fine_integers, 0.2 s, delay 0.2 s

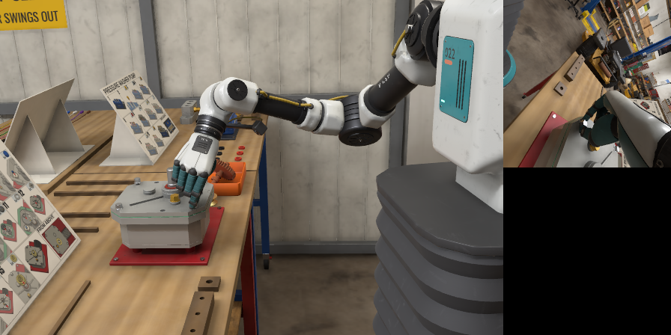R 453 -352 1017, 29 -8 -95, 26 96 0, 0, tips 15 37 124, 16 60 125, 6 43 72, -10 40 64, -21 39 58. Base. Camera 421 696 1442, -8 -94 -32, -99 10 -4
45330,-35185,101738,3776,28149,-650,0,1507,3707,12367,1618,6034,12510,604,4341,7243,-968,4036,6431,-2118,3911,5799,0,0,0

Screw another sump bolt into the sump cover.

45337,-35107,101794,15469,25007,-1730,0,1734,5195,11831,1846,4346,11922,606,4342,6865,-965,4032,6051,-2086,3966,5438,3,14,-1
